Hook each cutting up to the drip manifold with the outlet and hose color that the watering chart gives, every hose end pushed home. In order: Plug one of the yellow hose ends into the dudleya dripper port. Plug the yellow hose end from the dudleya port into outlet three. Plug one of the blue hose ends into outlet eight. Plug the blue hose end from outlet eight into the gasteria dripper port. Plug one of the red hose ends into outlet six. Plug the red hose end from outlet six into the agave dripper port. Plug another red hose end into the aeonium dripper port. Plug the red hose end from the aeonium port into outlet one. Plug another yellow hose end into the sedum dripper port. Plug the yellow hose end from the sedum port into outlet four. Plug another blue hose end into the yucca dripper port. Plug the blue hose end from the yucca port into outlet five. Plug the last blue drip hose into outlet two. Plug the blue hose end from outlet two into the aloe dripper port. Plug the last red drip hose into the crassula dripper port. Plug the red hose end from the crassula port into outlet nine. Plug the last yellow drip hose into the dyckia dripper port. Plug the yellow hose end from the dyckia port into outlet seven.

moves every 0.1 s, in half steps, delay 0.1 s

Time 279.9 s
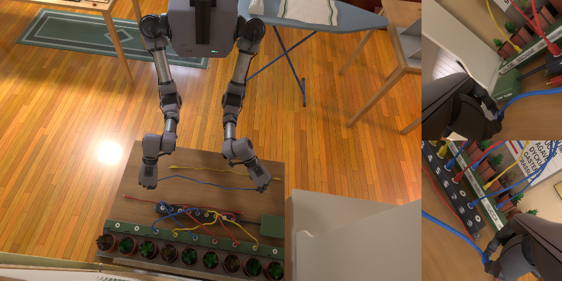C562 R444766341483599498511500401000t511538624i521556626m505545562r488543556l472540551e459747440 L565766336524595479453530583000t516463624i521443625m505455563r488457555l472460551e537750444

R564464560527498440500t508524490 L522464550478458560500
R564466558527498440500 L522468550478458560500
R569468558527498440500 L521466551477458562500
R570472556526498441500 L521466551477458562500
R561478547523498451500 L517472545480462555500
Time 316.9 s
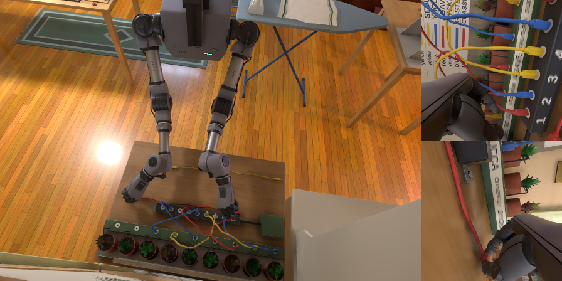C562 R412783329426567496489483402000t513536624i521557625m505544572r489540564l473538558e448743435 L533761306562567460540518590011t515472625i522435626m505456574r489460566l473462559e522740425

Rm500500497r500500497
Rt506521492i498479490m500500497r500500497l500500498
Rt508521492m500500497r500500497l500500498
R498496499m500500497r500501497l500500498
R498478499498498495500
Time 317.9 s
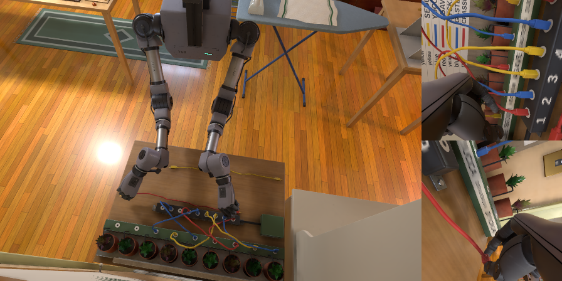C562 R410775330444582490490481402000t512537624i521556625m505544564r488542556l473539552e447746437 L533761306562567460540518590011t515472625i522435626m505456574r489460566l473462559e522740425

R490478502493494465500 Li500499500
R493484501496496473500
R498492499499498484500
hold
R500500500500500500500
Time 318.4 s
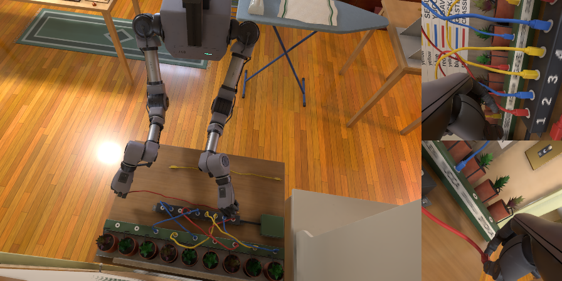C562 R410772330463592486489481402000t513537623i521556625m505545563r488542556l472539551e443746438 L533761306562567460540518590011t515472625i522436625m505456574r489460566l473462559e522740425

hold
hold
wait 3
L501518507
Rt509521492r500501500l500501500 L503536515
R499500502 L506556523
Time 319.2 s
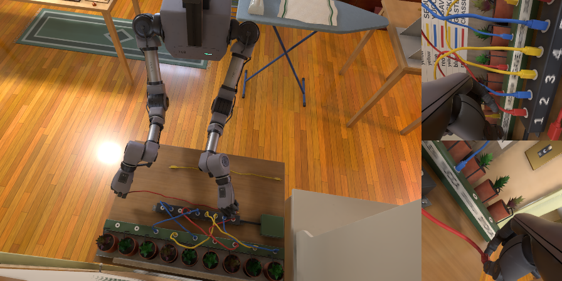C562 R409771329463592485489480403000t513537624i521556625m505545563r488542556l472539551e443746438 L533763307562567459540518590011t515472625i522434626m505456574r489460566l473462559e522740426

R499500502 L506564528i500500501
L504554522
L503538515
L503520506i500501499
hold
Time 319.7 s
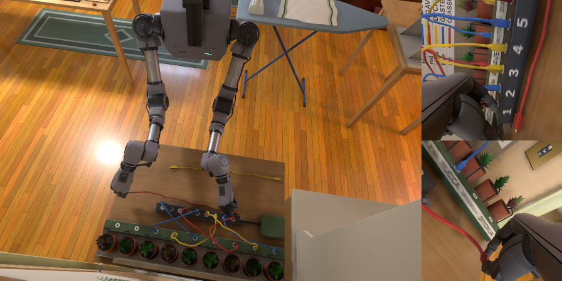C562 R409771330463592486489480403000t516536624i521556625m505545563r488543556l472540551e443746438 L534775312562567459540518590011t515472625i522435626m505456574r489460566l473462559e524746432

hold
Rt505523491
Li500501500
Li500502500
hold
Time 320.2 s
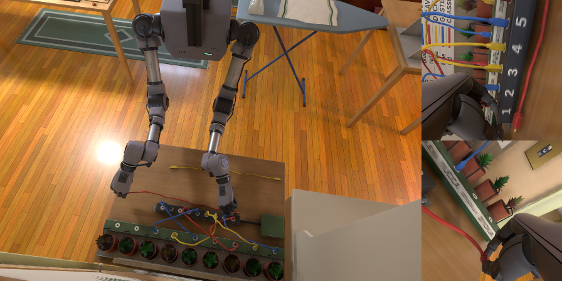C562 R409771330462592485489480403000t515536624i521556625m505545563r488543556l472540551e443746438 L534775312562567459540518590011t515472625i522434626m505456574r489460566l473462559e524746432

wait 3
Li500502499
R495500502 L501496503
R487500502 L501482503i500502499
R479500505 L497464501
R473500504 L498452499i500499501
R474500502 L501454498
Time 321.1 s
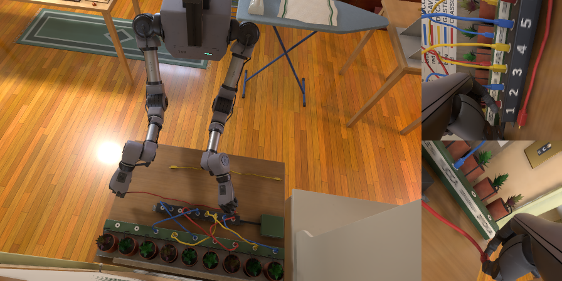C562 R406771330462592485489480403000t515536624i521556625m505545563r488543556l472540551e441747438 L534770312562567459540518590010t515472625i522437625m505456574r489460566l473462559e522745432

R478500502 L500464500
R488500501 L500476500
hold
R500500500
hold
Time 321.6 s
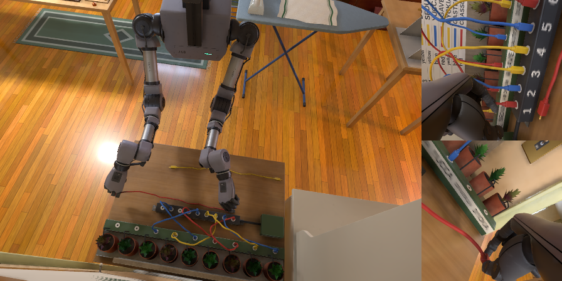C562 R403772331463592486489480403000t515536624i521556625m505545563r488543556l472540551e439747438 L534764312562567459540518590011t515472625i522435626m505456574r489460566l473462559e521744432

hold
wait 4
R504500497500498500500 B500501498
R510500489500496500500 B499502495
R518500482500496500500 B498503491
R523500478500496500500 B497504487
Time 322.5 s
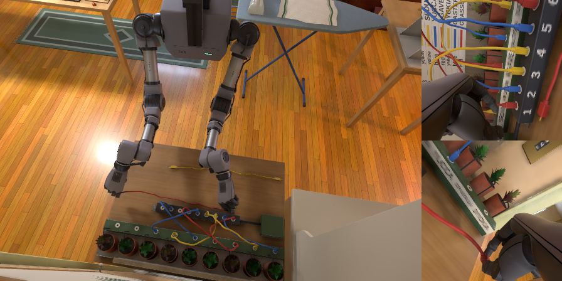C562 R403771330463592485490480402000t515536624i521556625m505545563r488543556l472540551e439746438 L533764312562567459541518590011t515472625i522435626m505456574r489460566l473462559e521744432

R529500474498494499500 B496505483
R534500470498492499500 B496505480
R535500467500490500500 B495506479
R536500465500490500500 B495506478
R537498467500492500500 B495506479
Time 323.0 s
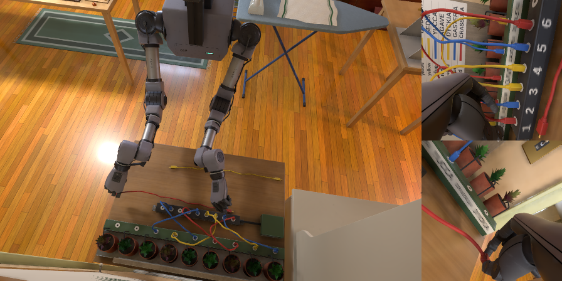C562 R403771330463591485490480403000t515536624i521556625m505545563r488543556l472540551e442741438 L523764312559567455546518587011t515472625i522435626m505456574r489460566l473462559e520744432

R534500470500492500500 B496506480
R531500471500492500500 B496505482
R526500475 B497504485
R519500481500496500500 B497503488
R512500486498496499500 B498503492
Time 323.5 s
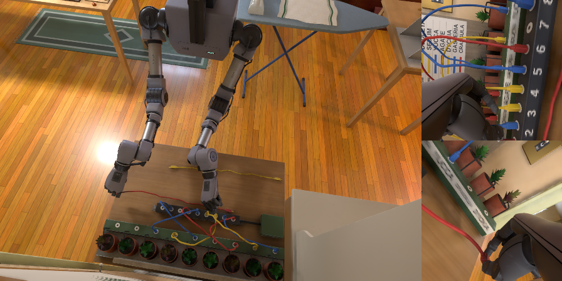C562 R403772331462592486489480403000t515536624i521556625m505545563r488543556l472540551e443736438 L514764312556567451552518583011t515472625i522435626m505456574r489460566l473462559e518744432

R507500495 B499501496
hold
R500500500
hold
hold
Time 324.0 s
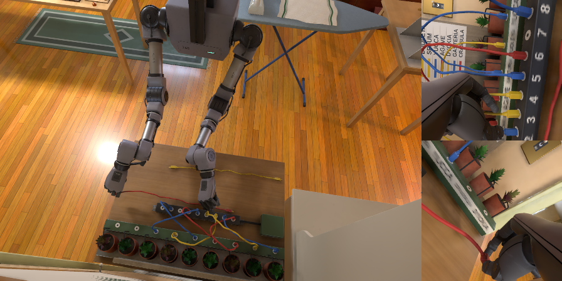C562 R403771331463592485490479403000t515536624i521556625m505545563r488543556l472540551e443736439 L512764312555567450553518583011t515472625i522435626m505456574r489460566l473462559e518744432

hold
hold
hold
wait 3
L520514501500496500500
L539528502500490500500
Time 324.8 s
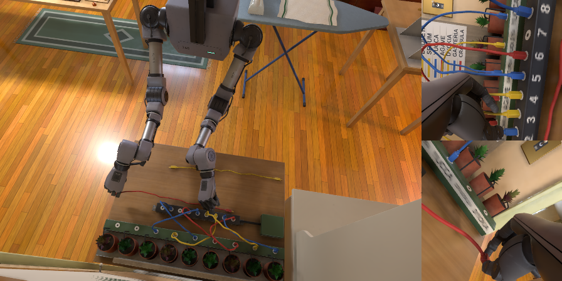C562 R403771331463592485490479403000t515536624i521556625m505545563r488543556l472540551e443736439 L512764312555567451553518583011t515472625i522435626m505456574r489460566l473462559e518744432

L559542504500486500500
L568548504500484500500
L556542504500488500500
L541530503500490500500
L522516500
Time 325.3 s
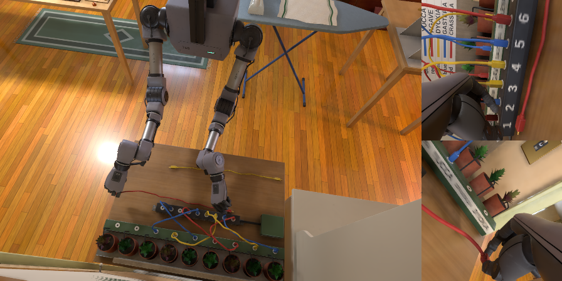C562 R403772331463592485490480403000t515536624i521556625m505545563r488543556l472540551e443736439 L528775313561567458542518589011t515472625i522435626m505456574r489460566l473462559e527749432

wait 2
Li500499500
hold
R501500503499500497500
R510496516498502487500 L499498502i500498500
R519494532497502476500 L501498503
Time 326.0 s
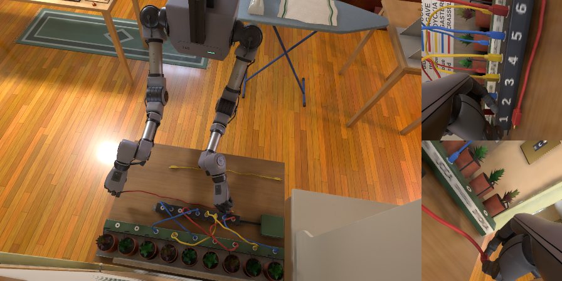C562 R403771332466593484488479403000t515536624i521556625m505545563r488543556l472540551e444737440 L529776313561567458541518589011t515472625i522436626m505456574r489460566l473462559e528749432

R531492550495502466500 L502498505i500499500
R537492560493502458500 L502496505i500501500
R539490563494504452500 L500494504i500501500
R540490566494504450500 L500494504
R540490566492504451500
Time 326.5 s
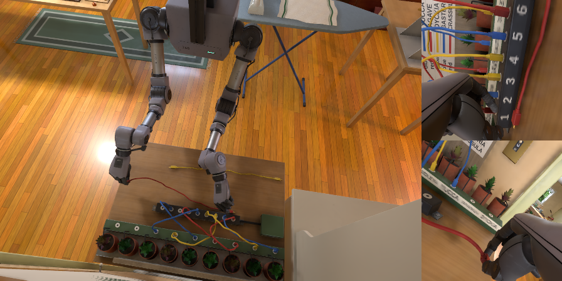C562 R414769347502598479478480405000t515536624i521556625m505545563r488543556l472540551e446748453 L529775314561567458541518589011t515472625i522435626m505456574r489460566l473462559e527749434

R542490567493502449500 L501496503
R539492563494502452500 L500496504
R537492560494502454500
R529496549494502463500 L499498502
R520498535497502471500
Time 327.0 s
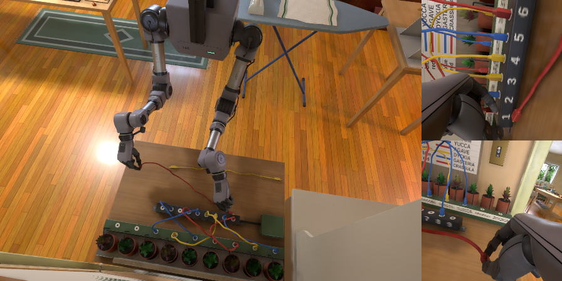C562 R426767363539588472468484407000t515536624i521556625m505545563r488543556l472540551e445757469 L529774315561567458541518589011t515472625i522435626m505456574r489460566l473462559e527750434

R511498517499500484500
L500498500
hold
hold
hold
hold
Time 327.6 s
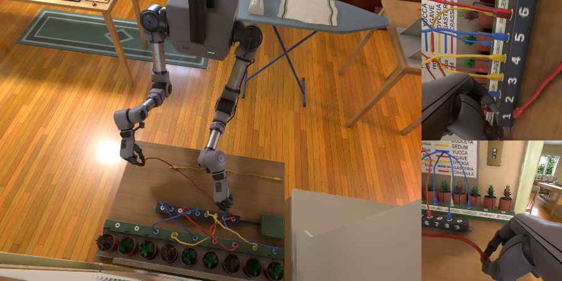C562 R427766365545584472467486407000t515536624i521556625m505545563r488543556l472540551e444758471 L529773315561567458541518589011t515472625i522435626m505456574r489460566l473462559e527750434

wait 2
B499497500
B497487500
B493472500
B489459500
Rt506524490i499480491 B487452500
B487454500
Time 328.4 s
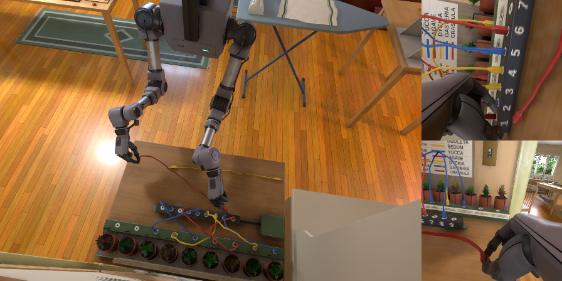C562 R415766371545585472467486407000t515536624i521556625m505545563r488543556l472540551e429758479 L518773322561568458541518589011t515472625i522435626m505456574r489460566l473462559e513750442

B490462500
B494477500
hold
hold
L509498496
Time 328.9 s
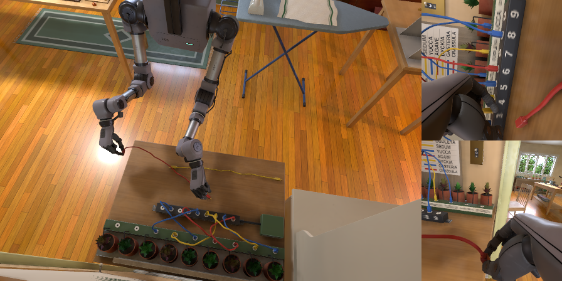C562 R403766378545585471467486407000t515537624i521557625m505545563r488543556l472540551e419758484 L505774329561567458541518589011t515472625i522435626m505456574r489460566l473462559e503750448

hold
hold
hold
hold
hold
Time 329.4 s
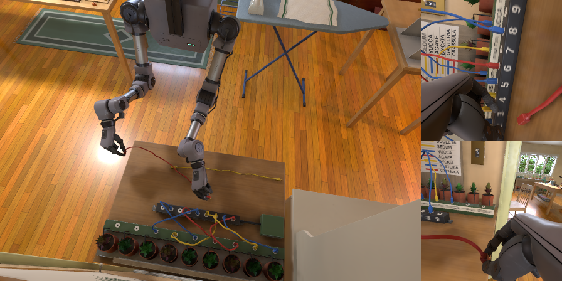C562 R404766378545584471467486407000t515537624i521557625m505545563r488543556l472540551e420758484 L506774328561567458541518589011t515472625i522435626m505456574r489460566l473462559e504750447

hold
hold
hold
hold
hold
L498502504500508500500
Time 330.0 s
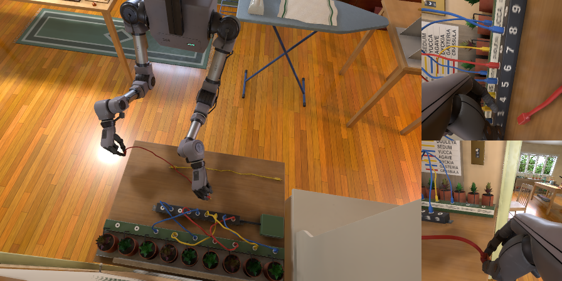C562 R404766378545585471467486407000t515537624i521557625m505545563r488543556l472540551e420758484 L506774328561567458541518589011t515472625i522435626m505456574r489460566l473462559e503750447

L498504508500518500500
L498508512500526500500
L497508514500528500500
L496506512500524500500
L496504507500518500500
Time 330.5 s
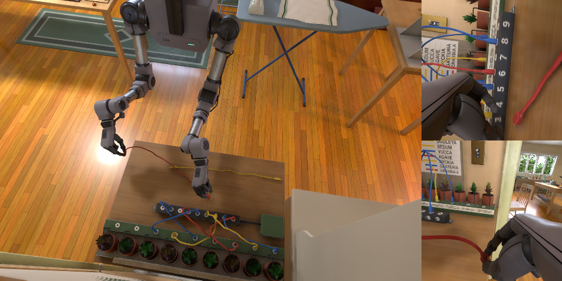C562 R404766378545584472467486407000t515537624i521557625m505545563r488543556l472540551e420758484 L505775330552567448557517580011t515472625i522435626m505456574r489460566l473462559e506753452

L499502502500510500500
L500500500
hold
hold
L499514502
L499526502
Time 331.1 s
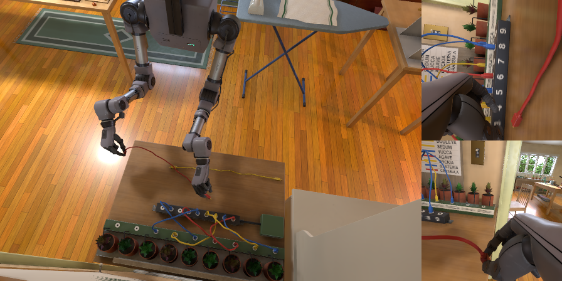C562 R404766378545585471467486407000t515537624i521557625m505545563r488543556l472540551e420758484 L504775331549567445562517576011t515472625i522435626m505456574r489460566l473462559e507754454

L499532502
L500528500
L500526500
L500520500
L498510499
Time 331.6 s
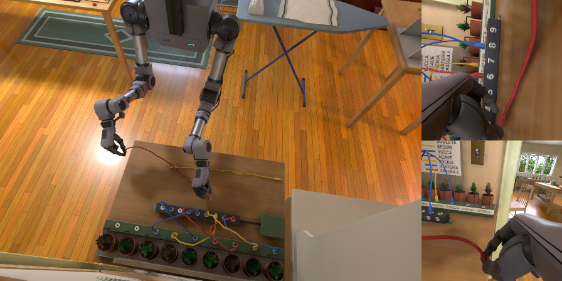C562 R404766378545585471467486407000t515537624i521557625m505545563r488543556l472540551e420758484 L504783331549567445562517576011t515472625i522435626m505456574r489460566l473462559e508755454

hold
hold
hold
L500500500t501495500i500503500
L501502498t501493500i500505500
Li499505500
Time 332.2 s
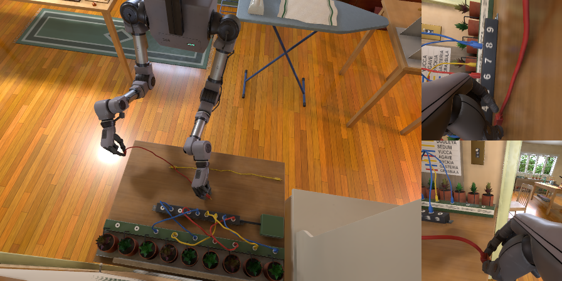C562 R404766378545585472467486407000t515537624i521557625m505545563r488543556l472540551e420758484 L504784331549567445562517576008t515469625i522437626m505456574r489460566l473462559e508754454

L502502501t500494500i499505500
Lt500494500i499505500
Lt500497499i500502499
L500498500t501491496i499510496m500500499r500500499l500500499
L500494500t502483493i498518492m500500497r500500497l500500497
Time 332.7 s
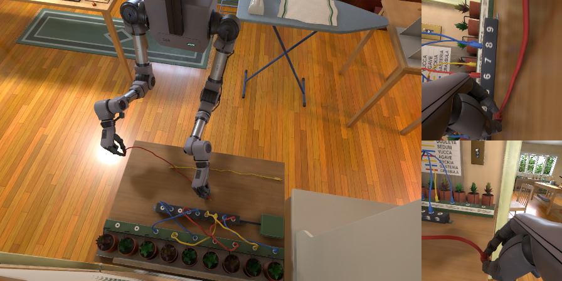C562 R404766378545584471467486407000t515537624i521557625m505545563r488543556l472540551e420758484 L504784331549567445562517576000t515464625i522441626m505456574r489460566l473462559e508755454

Li499516493
Lt503491497i499510496m500500497r500500497l500500498
Lm500500497r500500497l500500498
Lt505491497m500500497l500500498
Lt504490497m500500497r500500497l500500498
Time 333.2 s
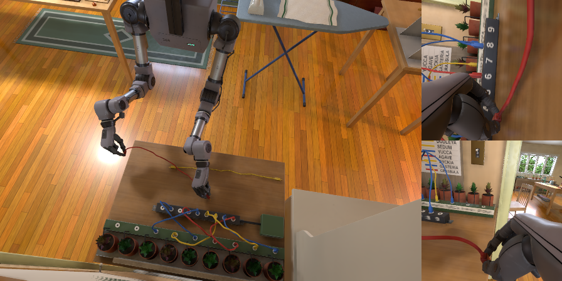C562 R404766378545585471467486407000t515537624i521557625m505545563r488543556l472540551e420758484 L504783331549567445562517576000t513463624i521442625m505456569r489460561l473462556e508755454

hold
Lm500500497r500499497l500499498
hold
Lt502493498i499506498r500500499l500500499
L500502500t501498500i500501500m500500501r500501501l500501501
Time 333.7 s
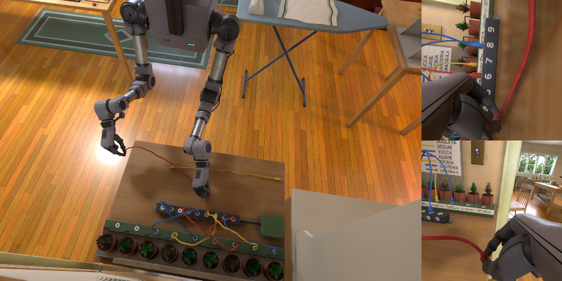C562 R404766378545585471467486407000t515537624i521557625m505545563r488543556l472540551e420758484 L504783331549567445562517576000t514463624i521442625m505456565r488459558l473461553e508755454

L500504500t500501500i500499500m500500502
hold
Lt500501500r500500501
Lt500501500i500499500
Lt500503500i500497500
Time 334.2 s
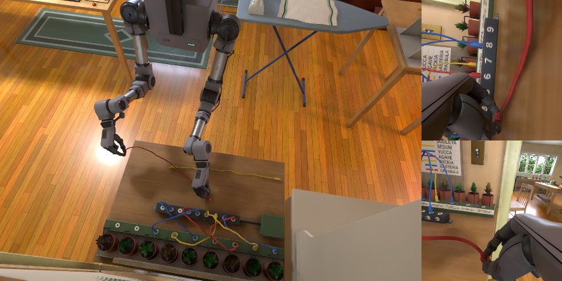C562 R404766378545585471467486407000t515537624i521557625m505545563r488543556l472540551e420758484 L504784331549567445562517576002t514465624i522441625m505456567r489460559l473462554e508755454

hold
Lt500503500m500500502r500500501l500500501
Lt501502500m500501504r500500504l500500503
Lm500501505r500500505l500500504
Lm500500504r500500504l500500504
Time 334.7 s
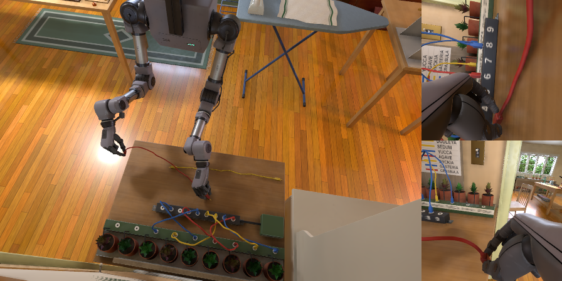C562 R404766378545585471467486407000t515537624i521557625m505545563r488543556l472540551e420758484 L504784331549567445562517576007t514469624i522438625m505457570r489460562l473462556e508755454

Lm500500503r500500503
Lt501496500i500502500l500500502
L499502502t500495500i499504500l500500501
Lt500495500
Lt500495500i500504500
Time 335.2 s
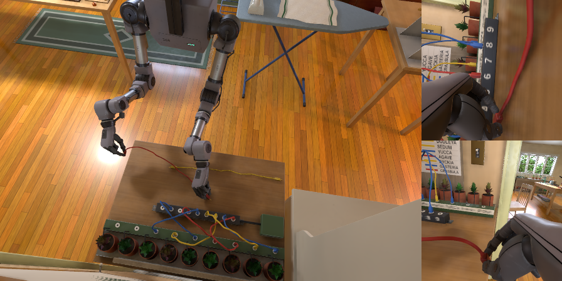C562 R404766378545585471467486407000t515537624i521557625m505545563r488543556l472540551e420758484 L504784331549567445562517576002t515466624i522440626m505457574r489460566l473462560e508755454

Lt500499500i500501500
Lt501492497i499508497m500500499r500500499l500500499
L500498500t502484494i499516493m500500497r500500497l500500497
L500496500t503481493i499519492
L500494500t503488496i499512495m500500497r500500497l500500497
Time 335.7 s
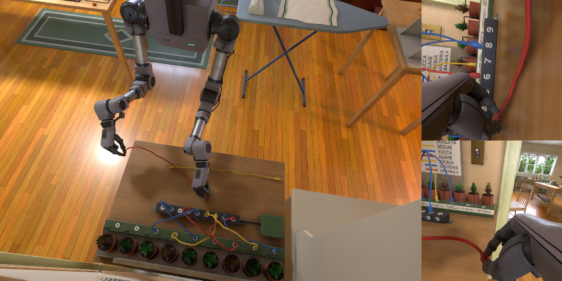C562 R404766378545585471467486407000t515537624i521557625m505545563r488543556l472540551e420758484 L504784331549567445562517576000t514463624i521442625m505457573r489460565l473462558e508755454

Lt503492497i499508497m500500497r500500497l500500498
Lt504492497m500500497l500500498
Lm500500497r500500497l500500498
Lm500500497l500499498
Rt506522491i498479490 Lm500500497r500499497l500499498
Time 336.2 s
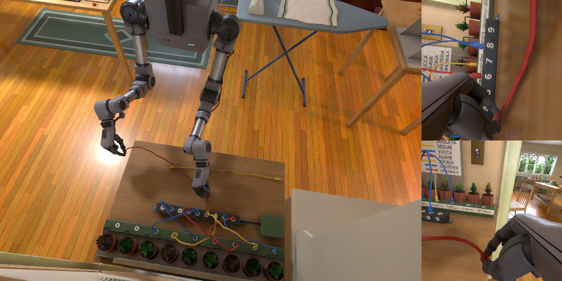C562 R404766378545585472467486407000t515537624i521557625m505545563r488543556l472540551e420758484 L504783331549567445562517576000t514463624i521442625m505457567r489460559l473462554e508755454

hold
Lm500499498r500499498l500499498
Lt502493498i500507498r500499499
L500502500t501497499i500503499m500500499r500500501l500500501
L500504500t500501500i500499500m500501501
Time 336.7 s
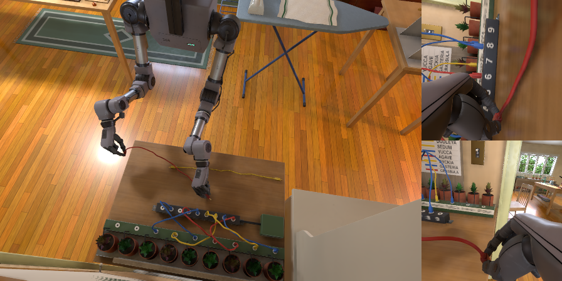C562 R404766378545585471467486407000t515537624i521557625m505545563r488543556l472540551e420758484 L504783331549567445562517576000t514464624i521442625m505456564r488458557l472461552e508755454

L500504500
Lt500501500
Lt500501500i500499500
Lt500502500i500498500
hold
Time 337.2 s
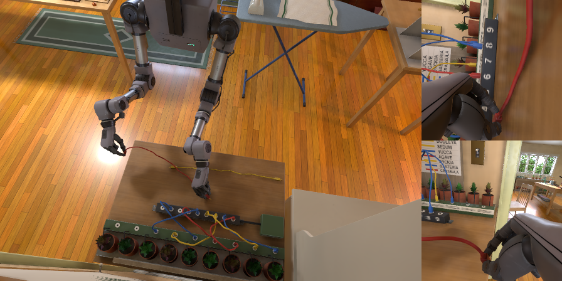C562 R404766378545585471467486407000t515537624i521557625m505545563r488543556l472540551e420758484 L504784331549567445562517576003t514466624i522440625m505457565r488459558l473461553e508755454

Lt500502500m500500502r500501501l500501501
Lt501502500m500500505r500501504l500501503
Li500499500m500500506r500501506l500501504
Lm500500506r500500506l500500504
Lt500501500l500500503
